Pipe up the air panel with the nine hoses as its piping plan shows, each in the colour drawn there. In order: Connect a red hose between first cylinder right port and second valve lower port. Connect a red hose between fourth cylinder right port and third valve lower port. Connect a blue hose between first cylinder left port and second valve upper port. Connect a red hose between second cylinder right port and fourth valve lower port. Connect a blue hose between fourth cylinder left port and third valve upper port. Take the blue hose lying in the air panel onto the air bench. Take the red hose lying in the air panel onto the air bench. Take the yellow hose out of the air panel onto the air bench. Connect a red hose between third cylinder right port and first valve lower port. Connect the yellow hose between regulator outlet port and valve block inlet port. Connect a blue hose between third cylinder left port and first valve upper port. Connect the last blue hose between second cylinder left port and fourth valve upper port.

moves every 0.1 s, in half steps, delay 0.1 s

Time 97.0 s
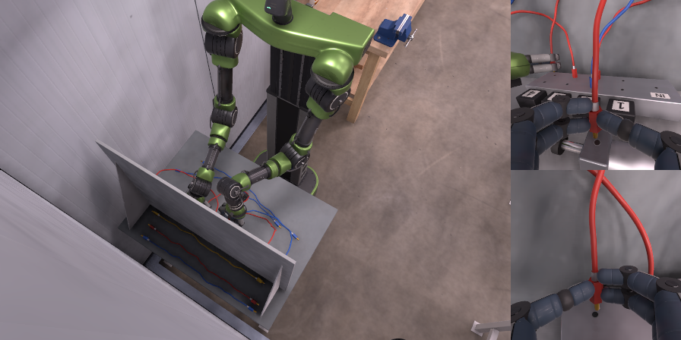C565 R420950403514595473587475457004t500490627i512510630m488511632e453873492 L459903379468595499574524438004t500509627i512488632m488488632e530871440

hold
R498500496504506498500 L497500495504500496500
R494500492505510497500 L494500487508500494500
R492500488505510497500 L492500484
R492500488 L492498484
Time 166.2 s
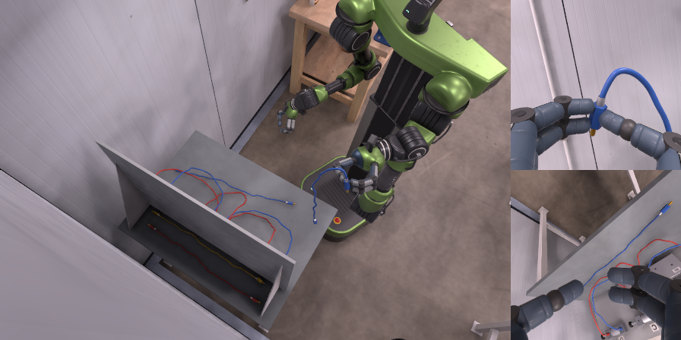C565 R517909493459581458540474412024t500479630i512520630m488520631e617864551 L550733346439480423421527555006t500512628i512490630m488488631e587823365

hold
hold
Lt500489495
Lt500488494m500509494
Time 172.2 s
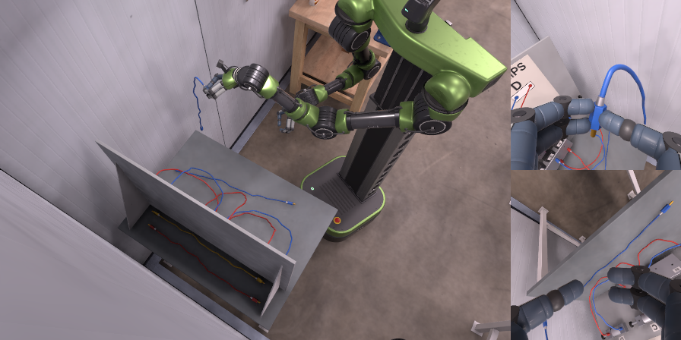C565 R517909493459581458539474412024t500479630i512520630m488520631e617864551 L441803474412548492508530595005t500512627i512490630m488488630e557823448

L460546527505514491500
L463544524505514491500
L471544517505514491500
L477540512505512491500
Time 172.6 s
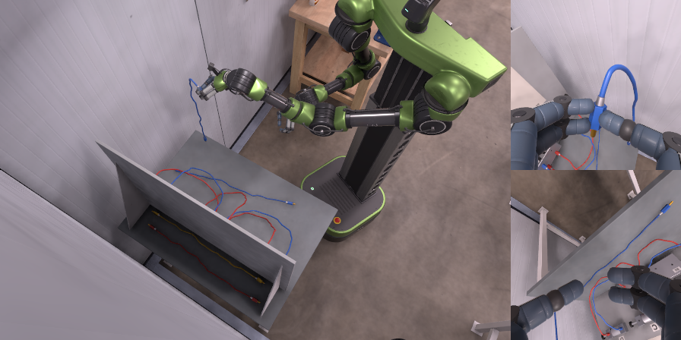C565 R517909494459581458539474412024t500479630i512520630m488520631e617864551 L434811479415553500517527595005t500512627i512490630m488488630e554816448

L485532506505510494500
L493522502504506495500t500487493i500520482m500513491
L500512500503504497500t500490496i500518484m500510493
L503504500t500491497i500517485m500509494
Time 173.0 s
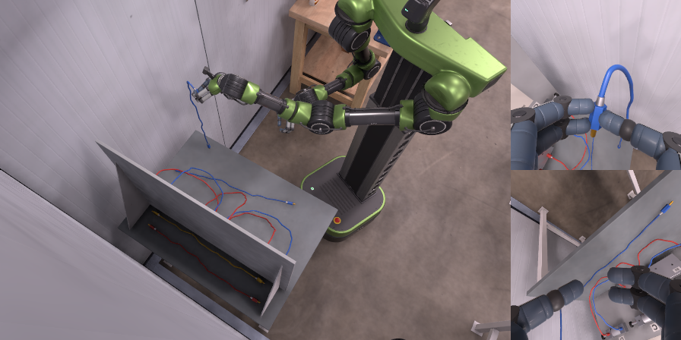C565 R517909493459581458539474412024t500479630i512520630m488520631e617864551 L430818481418556506523524594005t500512627i512490630m488488630e552812447

hold
Lt500490496
hold
hold
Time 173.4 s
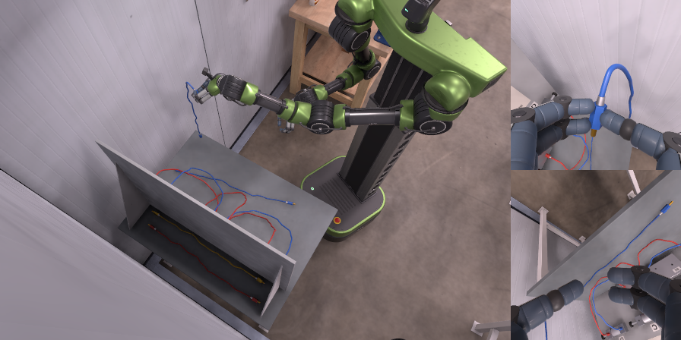C565 R517909494459581458539474412024t500479630i512520630m488520631e617864551 L430818481418557507524523594006t500513629i512490630m488488630e552811447

hold
hold
L505498497
L507498495
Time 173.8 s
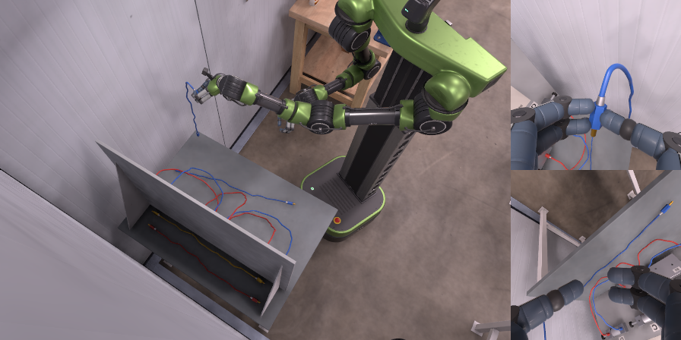C565 R517909493459581458539474412024t500479630i512520630m488520631e617864551 L429818481418557507524523594006t500513629i512490630m488488630e552811447

hold
hold
hold
hold
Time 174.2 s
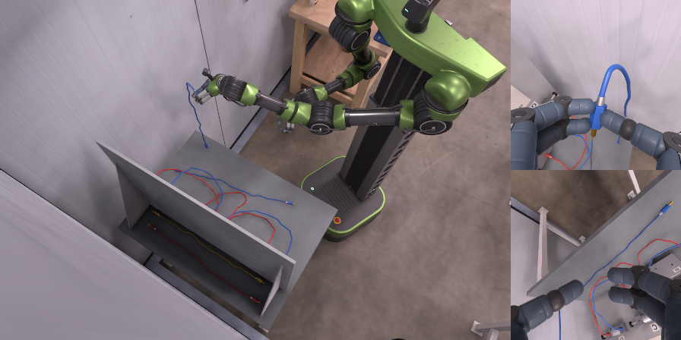C565 R517909493459581458539474412024t500479630i512520630m488520631e617864551 L430818480418557507525523594006t500513629i512490630m488488630e552811446

hold
hold
hold
hold
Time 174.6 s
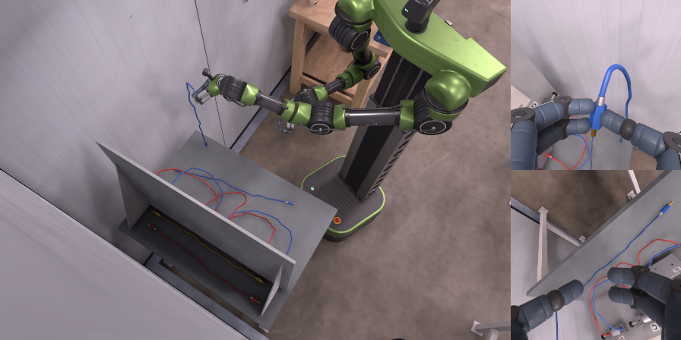C565 R517909494459581458539474412024t500479630i512520630m488520631e617864551 L430818480418557507524523594006t500513629i512490630m488488630e552811446

hold
Lt500489494m500509495
hold
hold
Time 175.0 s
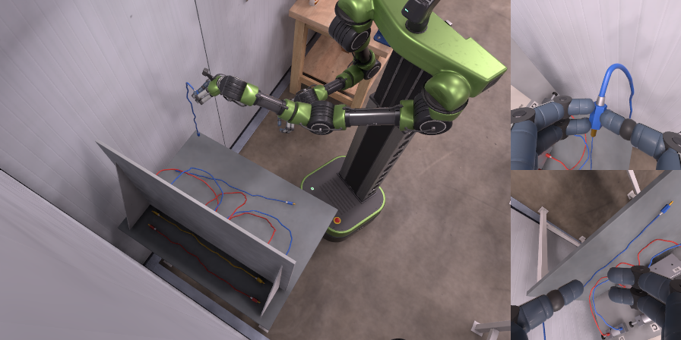C565 R517909493459581458539474412024t500479630i512520630m488520631e617864551 L430818480418557507524523594006t500513629i512490630m488488630e552811446

hold
hold
hold
hold
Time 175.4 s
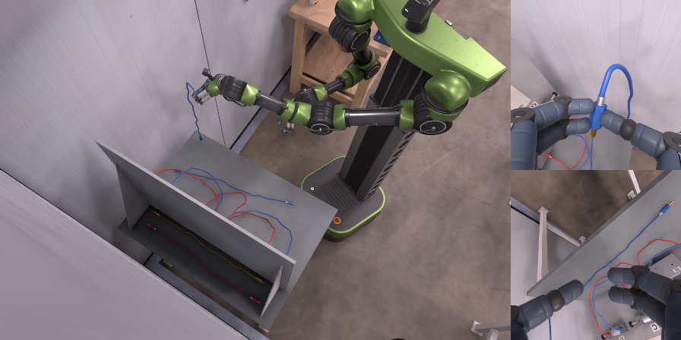C565 R517909493459581458539474412024t500479630i512520630m488520631e617864551 L430818480418557507524523594006t500512628i512490630m488488630e552811446

hold
hold
hold
hold
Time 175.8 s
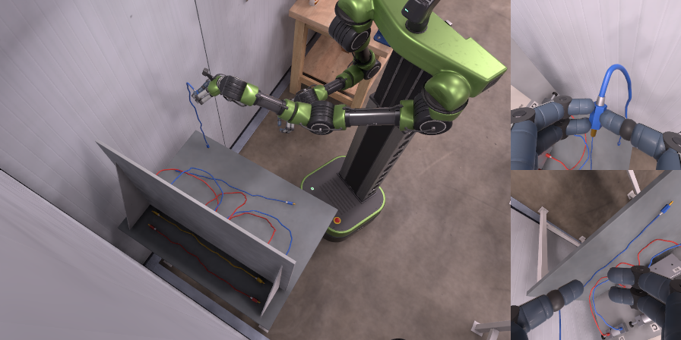C565 R517909493459581458539474412024t500479630i512520630m488520631e617864551 L430818480418557507524523594006t500512628i512490630m488488630e552811446

hold
hold
hold
hold
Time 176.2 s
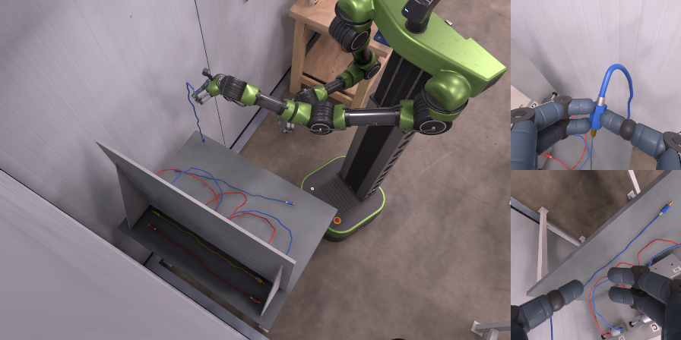C565 R517909493459581458539474412024t500479630i512520630m488520631e617864551 L430818480418557507524523594006t500512628i512490630m488488630e552811446

hold
hold
hold
hold
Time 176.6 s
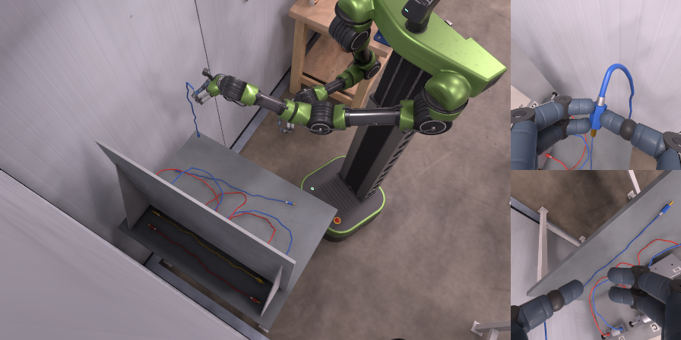C565 R517909493459581458539474412024t500479630i512520630m488520631e617864551 L430818480418557507524523594006t500512628i512490630m488488630e552811446

hold
hold
hold
hold
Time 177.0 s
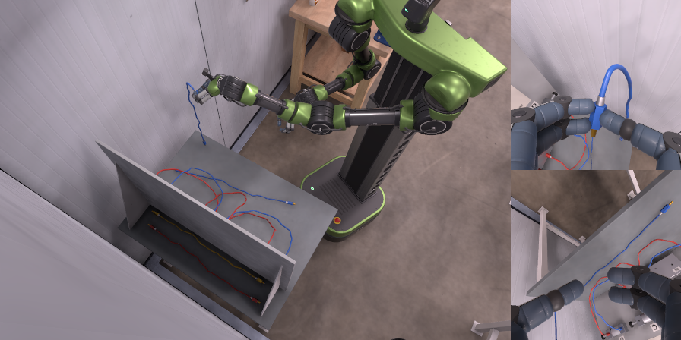C565 R517909493459581458539474412024t500479630i512520630m488520631e617864551 L430818480418557507524523594006t500512628i512490630m488488630e552811446

hold
hold
hold
hold
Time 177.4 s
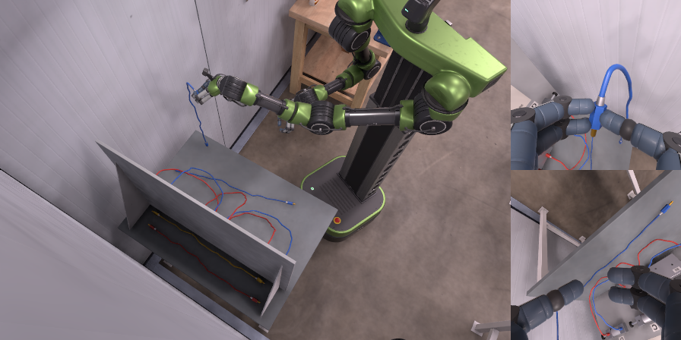C565 R517909493459581458539474412024t500479630i512520630m488520631e617864551 L430818480418557507524523594006t500512628i512490630m488488630e552811446

hold
hold
hold
hold
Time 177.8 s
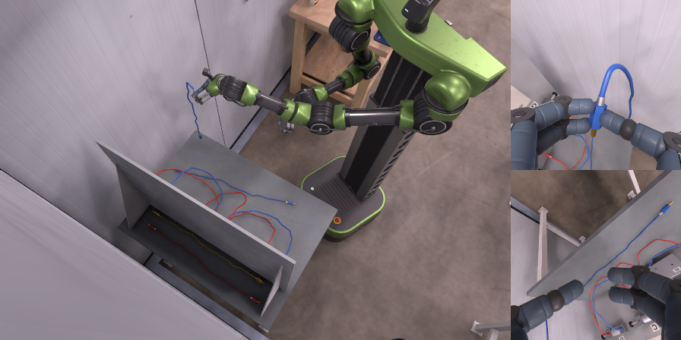C565 R517909493459581458539474412024t500479630i512520630m488520631e617864551 L430818480418557507524523594006t500512628i512490630m488488630e552811446

hold
hold
hold
hold
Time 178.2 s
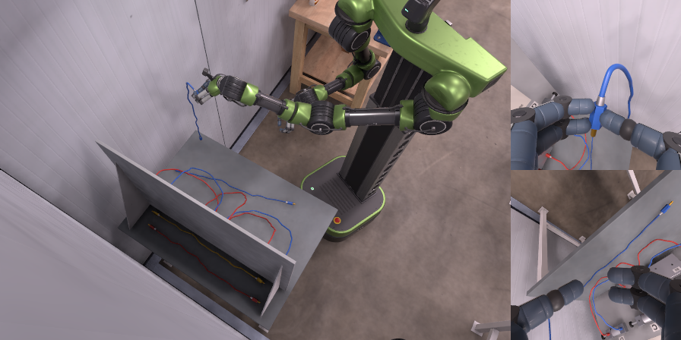C565 R517909493459581458539474412024t500479630i512520630m488520631e617864551 L430818480418557507524523594006t500512628i512490630m488488630e552811446

hold
hold
hold
hold
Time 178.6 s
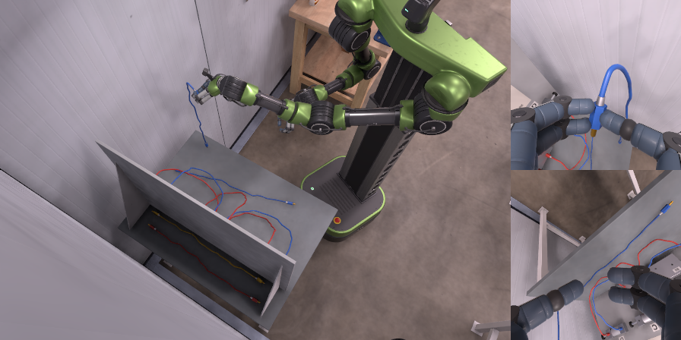C565 R517909493459581458539474412024t500479630i512520630m488520631e617864551 L430818480418557507524523594006t500512628i512490630m488488630e552811446

hold
hold
hold
hold
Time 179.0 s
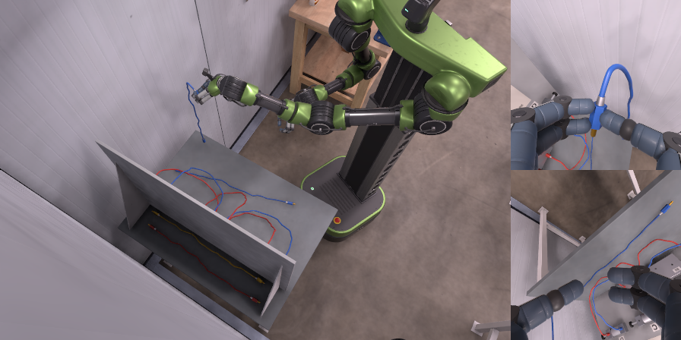C565 R517909493459581458539474412024t500479630i512520630m488520631e617864551 L430818480418557507524523594006t500512628i512490630m488488630e552811446

hold
hold
hold
hold
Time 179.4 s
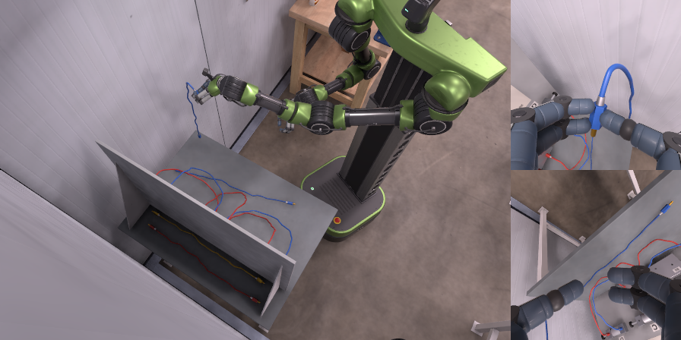C565 R517909493459581458539474412024t500479630i512520630m488520631e617864551 L430818480418557507524523594006t500512628i512490630m488488630e552811446

hold
hold
hold
hold
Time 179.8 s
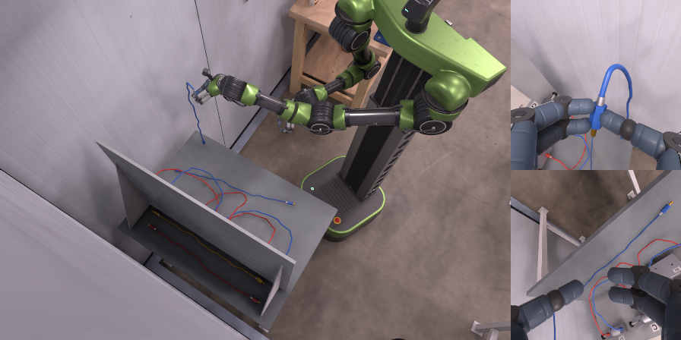C565 R517909493459581458539474412024t500479630i512520630m488520631e617864551 L430818480418557507524523594006t500512628i512490630m488488630e552811446

hold
hold
hold
hold
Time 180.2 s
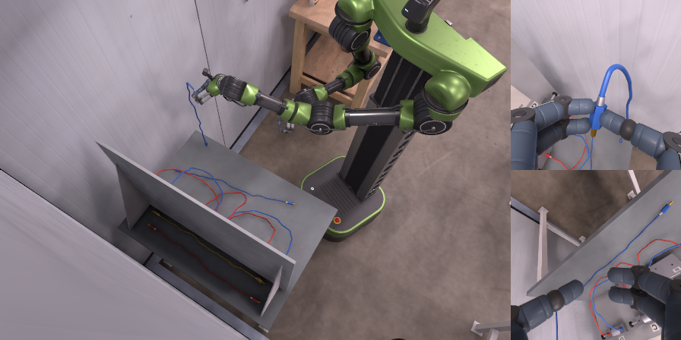C565 R517909493459581458539474412024t500479630i512520630m488520631e617864551 L430818480418557507524523594006t500512628i512490630m488488630e552811446

hold
hold
hold
hold
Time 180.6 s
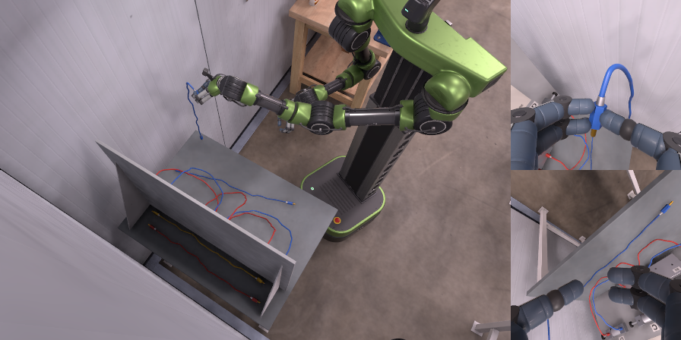C565 R517909493459581458539474412024t500479630i512520630m488520631e617864551 L430818480418557507524523594006t500512628i512490630m488488630e552811446

hold
hold
hold
Lt500488493i500517486m500508495
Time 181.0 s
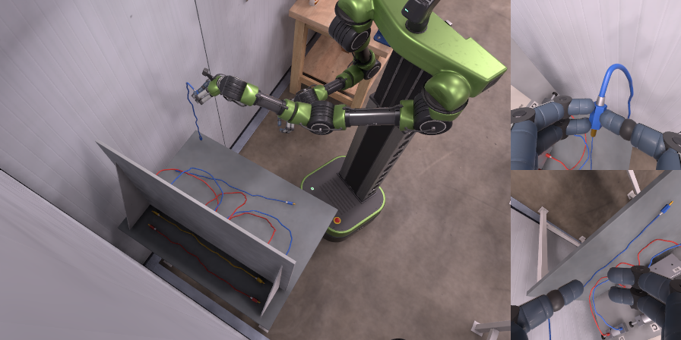C565 R517909493459581458539474412024t500479630i512520630m488520631e617864551 L430818480418557507524523594006t500512628i512490630m488488630e552811446

hold
hold
hold
hold
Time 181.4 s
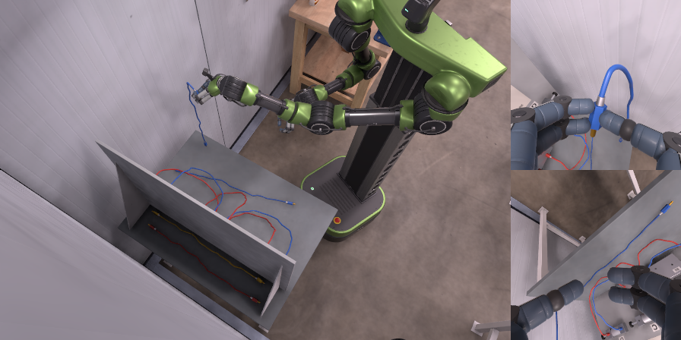C565 R517909493459581458539474412024t500479630i512520630m488520631e617864551 L430818480418557507524523594006t500512628i512490630m488488630e552811446

hold
hold
hold
hold
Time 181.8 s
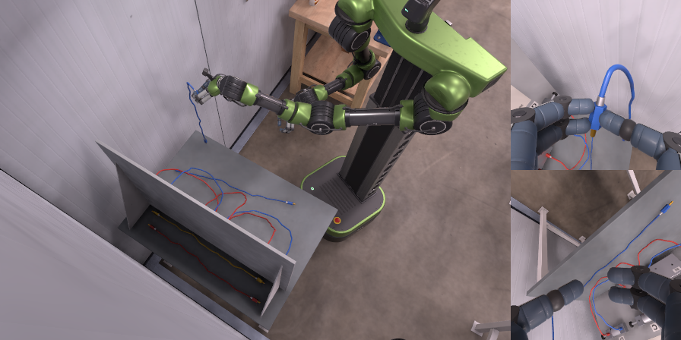C565 R517909493459581458539474412024t500479630i512520630m488520631e617864551 L430818480418557507524523594006t500512628i512490630m488488630e552811446

Lt500489495
hold
hold
hold
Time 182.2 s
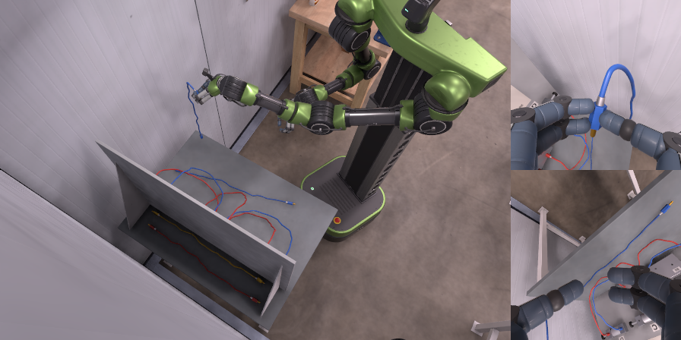C565 R517909493459581458539474412024t500479630i512520630m488520631e617864551 L430818480418557507524523594006t500512628i512490630m488488630e552811446

hold
hold
hold
hold
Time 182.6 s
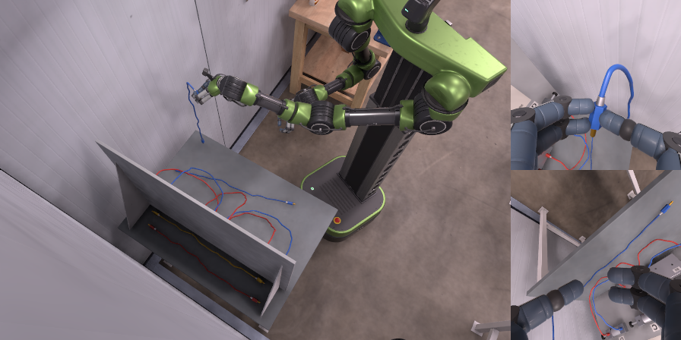C565 R517909493459581458539474412024t500479630i512520630m488520631e617864551 L430818480418557507524523594006t500512628i512490630m488488630e552811446

hold
hold
hold
hold
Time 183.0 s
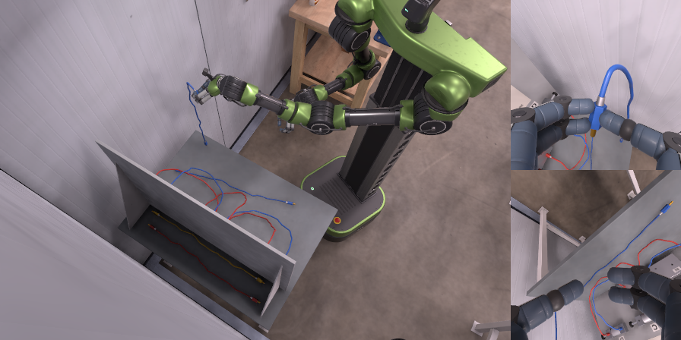C565 R517909493459581458539474412024t500479630i512520630m488520631e617864551 L430818480418557507524523594006t500512628i512490630m488488630e552811446

hold
hold
hold
hold
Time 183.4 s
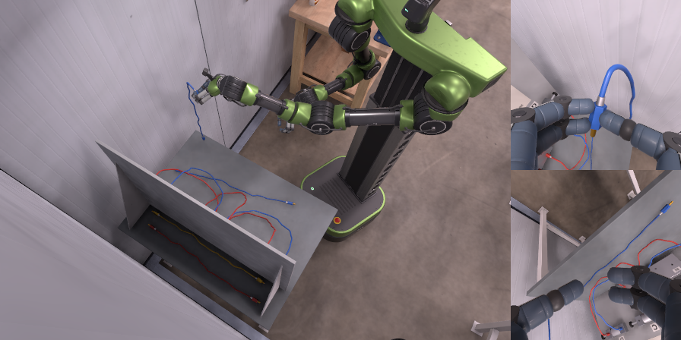C565 R517909493459581458539474412024t500479630i512520630m488520631e617864551 L430818480418557507524523594006t500512628i512490630m488488630e552811446

hold
hold
hold
hold
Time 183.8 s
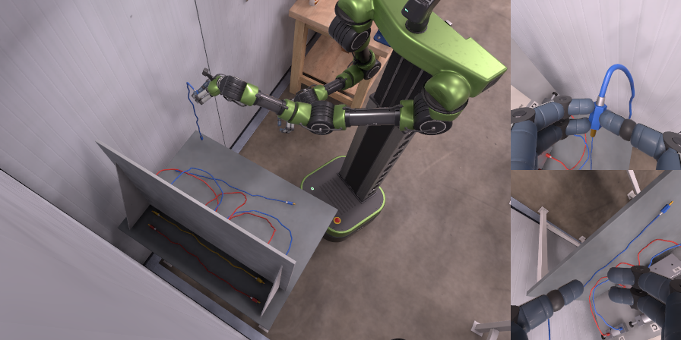C565 R517909493459581458539474412024t500479630i512520630m488520631e617864551 L430818480418557507524523594006t500512628i512490630m488488630e552811446

hold
hold
hold
hold
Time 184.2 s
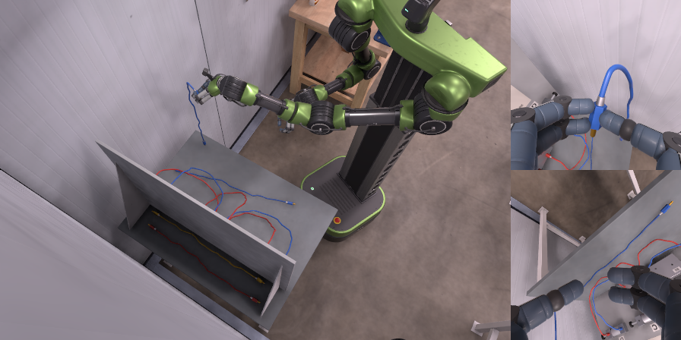C565 R517909493459581458539474412024t500479630i512520630m488520631e617864551 L430818480418557507524523594006t500512628i512490630m488488630e552811446

hold
hold
hold
hold
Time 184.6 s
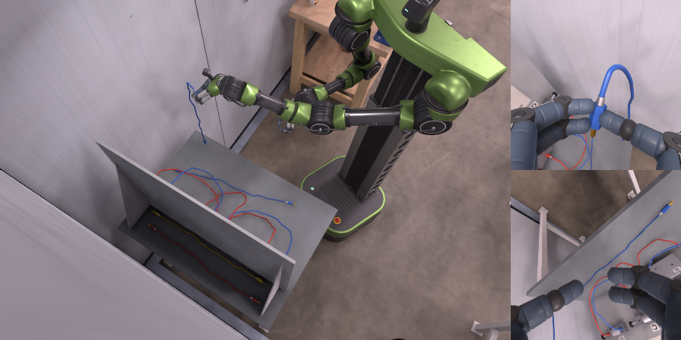C565 R517909493459581458539474412024t500479630i512520630m488520631e617864551 L430818480418557507524523594006t500512628i512490630m488488630e552811446

hold
hold
hold
hold
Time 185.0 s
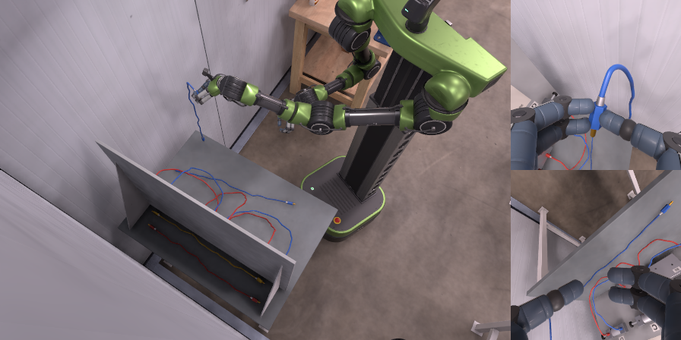C565 R517909493459581458539474412024t500479630i512520630m488520631e617864551 L430818480418557507524523594006t500512628i512490630m488488630e552811446

hold
hold
hold
hold
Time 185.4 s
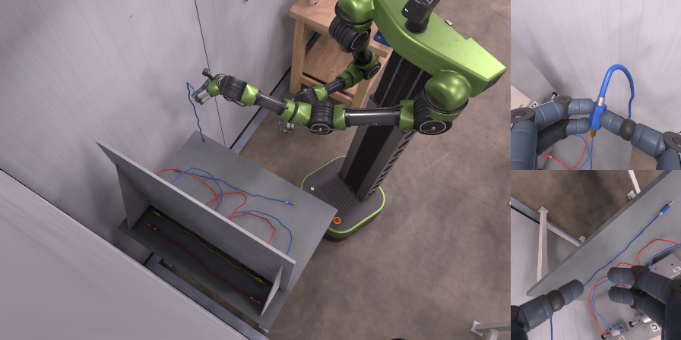C565 R517909493459581458539474412024t500479630i512520630m488520631e617864551 L430818480418557507524523594006t500512628i512490630m488488630e552811446

hold
hold
L508504499
L511512496
L516518493
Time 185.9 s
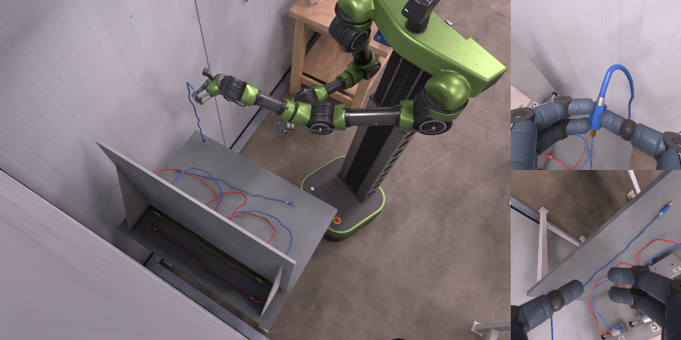C565 R517909494459581458539474412024t500479630i512520630m488520631e617864551 L430819480418557507524523594006t500512628i512490630m488488630e552812446

L520520491
L524522489
L529520487
L534522484
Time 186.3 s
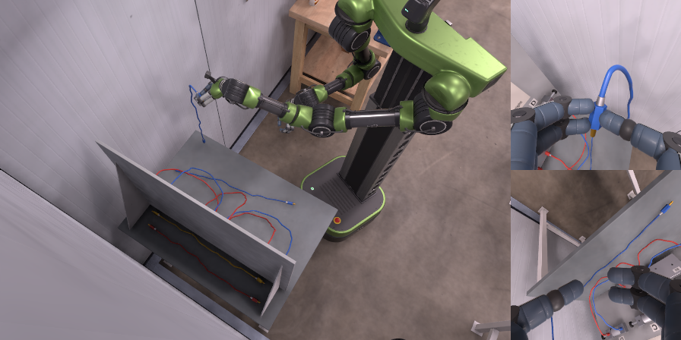C565 R517909494459581458539474412024t500479630i512520630m488520631e617864551 L432822479418557507524523594006t500512628i512490630m488488630e553816446

L538520479
L542520477
L547520474
L553520473t500487493i500519484m500510494
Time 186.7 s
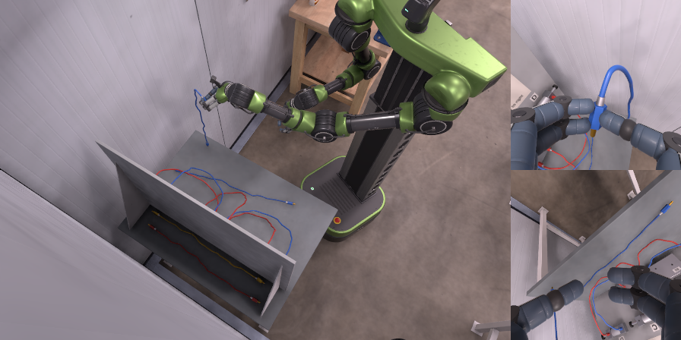C565 R517909494459581458539474412024t500479630i512520630m488520631e617864551 L438826476418557507525523594006t500512628i512490630m488488630e558827444

L559520468t500485491i500520482m500512493
L566518466t500483489i500521481m500514492
L576520461
L585522456t500484490
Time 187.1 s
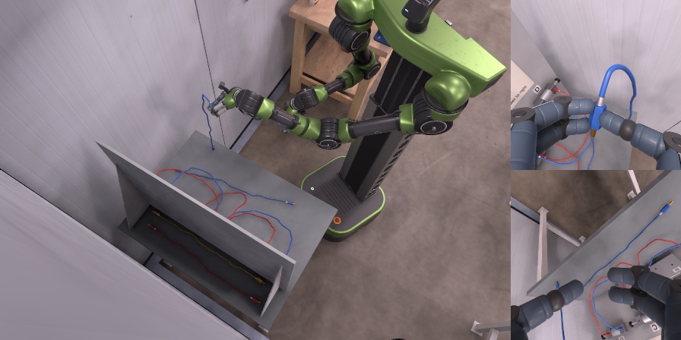C565 R517909493459581458539474412024t500479630i512520630m488520631e617864551 L445829472418557507525523594005t500512628i512490630m488488630e562834442

L592524451
L597530447
L602534447500500497500
L608540443
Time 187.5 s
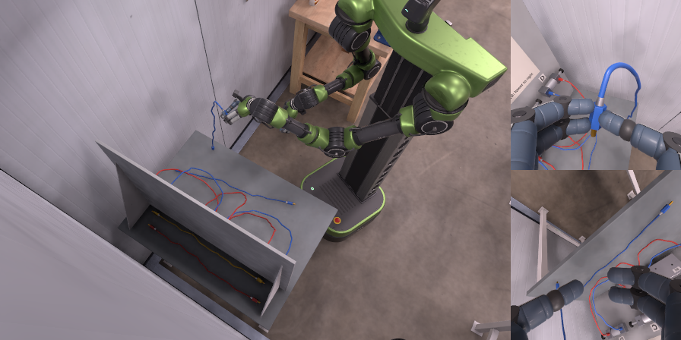C565 R517909493459581458540474412024t500479630i512520630m488520631e617864551 L459833465418557507524523594005t500511627i512490630m488488631e571846438

L609546442499500494500
L610552440
L613558440501498493500
L613564440499498492500
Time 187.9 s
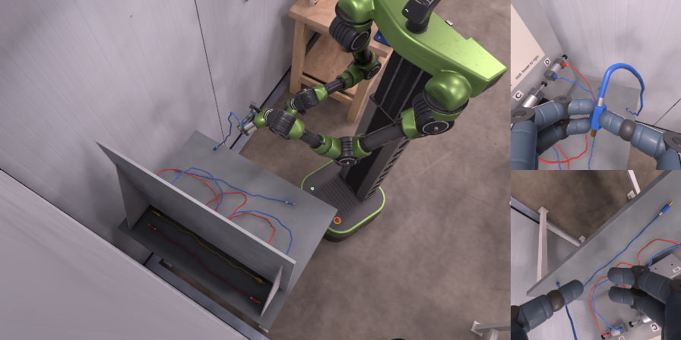C565 R517909493459581458540474412024t500479630i512520630m488520631e617864551 L475840456419558507525523594005t500511627i512490630m488488631e584857433

L613568440498500490500
L613572440499500489500
L612578441497500487500
L609582442499500486500
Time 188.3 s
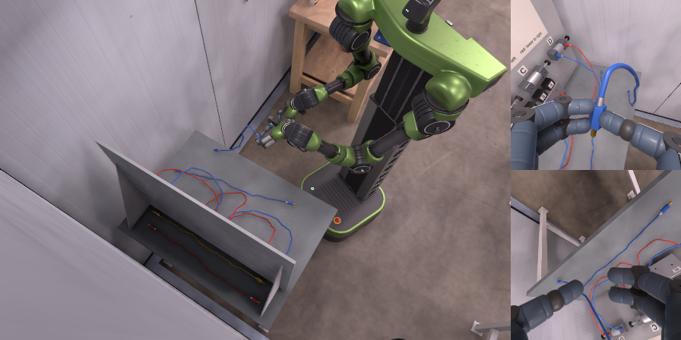C565 R517909493459581458540474412024t500479630i512520630m488520631e617864550 L493851446422562507526522594005t500511627i512490630m488488631e599867429

L606586442499498486500
L605588443499498486500
L602592447498498483500
L598594448497500482500t500488494i500520483m500511493
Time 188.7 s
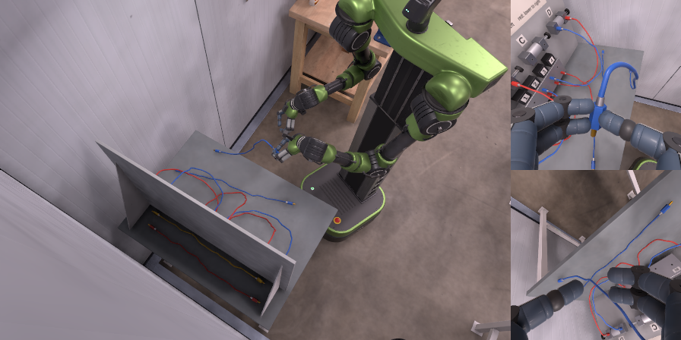C565 R517909493459581458540474412024t500479630i512520630m488520631e617864550 L510864437426568506527521594005t500511627i512490630m488488631e616873428

L597598450498500480500t500490496i500518484m500509494
L593602452498500480500t500491497i500518485
L592604453496498479500
L588606455496498479500t500490496
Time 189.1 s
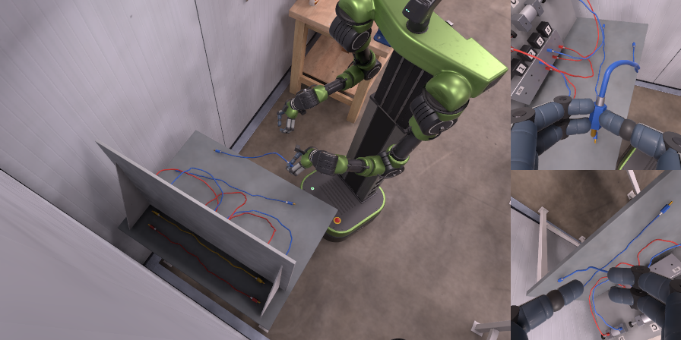C565 R517909493459581458540474412024t500479630i512520630m488520631e617864550 L525880428434575505529519594006t500512628i512490630m488488631e631876429

L585608456496498476500t500488494i500518484
L581612457496498476500
L577614459497498475500
L573614461497498475500t500486492i500519483m500511493
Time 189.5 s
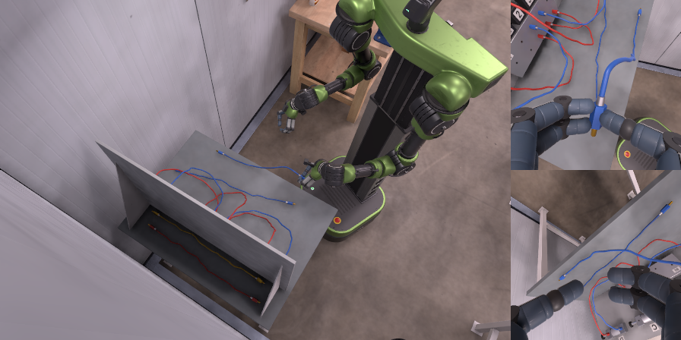C565 R517909493459581458540474412024t500479630i512520630m488520631e617864550 L539898421443582503530518594006t500512628i512490630m488488630e642876432

L569614463496498473500t500484490i500521481m500513491
L566612466496500473500t500483490
L562612468496500473500
L558610470496500473500t500484491
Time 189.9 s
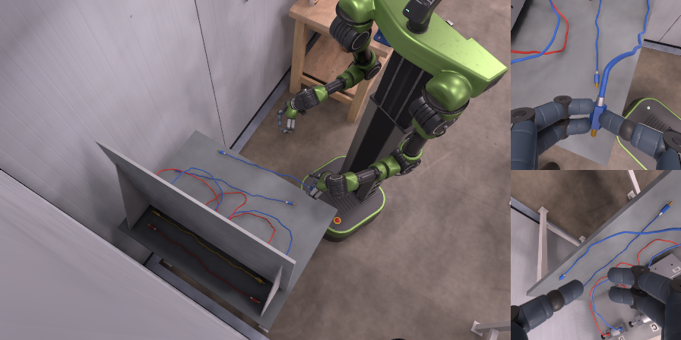C565 R517909493459581458539474412024t500479630i512520630m488520631e617864550 L552918414456590501532514594005t500512628i512490630m488488630e647876435

L555608473496498473500
L550604473497498475500
L546600475496498476500
L540596479496498476500
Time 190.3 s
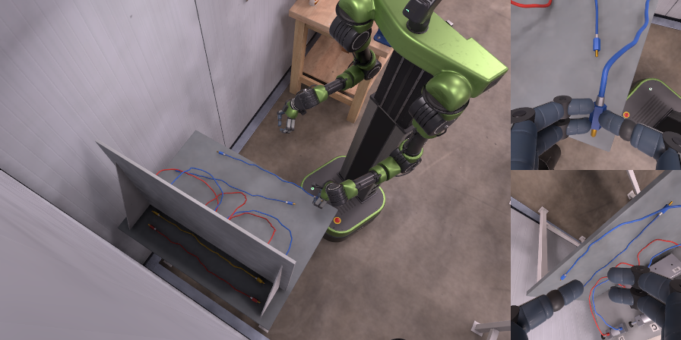C565 R517909493459581458539474412024t500479630i512520630m488520631e617864550 L559934410468595500533512594005t500511628i512490630m488488630e647876435

L536590481495498478500
L531582484496500479500
L526576487498500480500
L522566489498500483500
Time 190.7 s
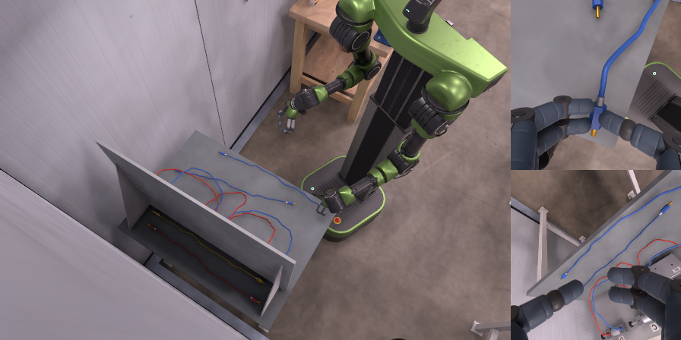C565 R517909493459581458539474412024t500479630i512520630m488520631e617864550 L565949407480598498534509594005t500511628i512490630m488489630e644876434

L516556493497500485500
L512544494497500487500
L508532496t500486492
Lt500490496i500519484m500510494
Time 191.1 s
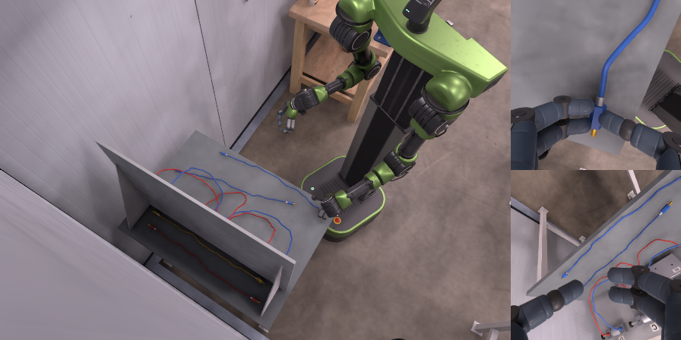C565 R517909493459581458539474412024t500479630i512520630m488520631e617864550 L569960405489599496534507594005t500511628i512490630m488489631e639876431

L504508501500500497500t500491497i500518485m500509494
hold
L502502501t500489496i500518484
Lt500487493i500520482m500511492
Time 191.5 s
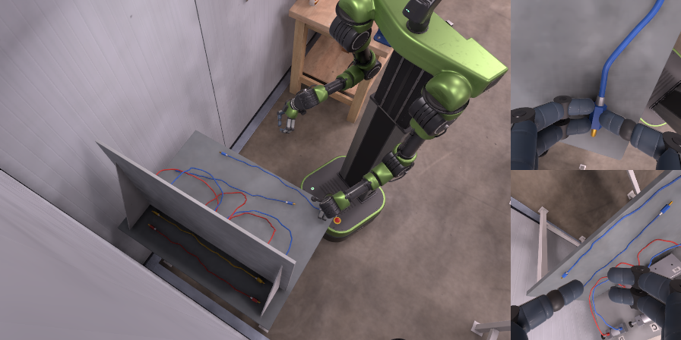C565 R517909493459581458539474412024t500479630i512520630m488520631e617864550 L569961405491599496535507594006t500512628i512490630m488488631e639876431

Lt500485492i500521481m500513491
Lt500488493i500517487m500511493
Lt500496498i500507496m500504498
Lt500501500i500499500m500499500
